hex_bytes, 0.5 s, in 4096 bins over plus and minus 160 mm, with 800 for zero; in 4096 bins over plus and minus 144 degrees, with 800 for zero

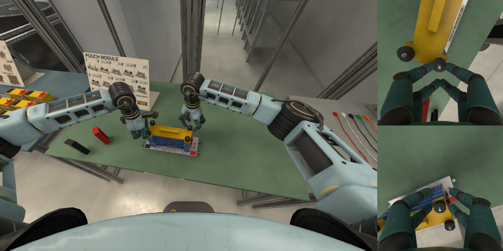R 16 484 352, 0 100 0, 85 0 -53, 33, tips 19 -25 131, 19 25 131, -19 25 131, -19 -24 131. L -206 487 303, 0 100 0, 18 0 -98, 17, tips 19 16 129, 19 -18 130, -19 -4 130, -19 5 130. Base. Head 0 54. Camera 624, 0 81 58, 100 0 0

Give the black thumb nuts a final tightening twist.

804804801800800800B428008008008008008008008008008008008008117AE8017FF7FF917FB1800800800800800800800800800800800800800800800800800
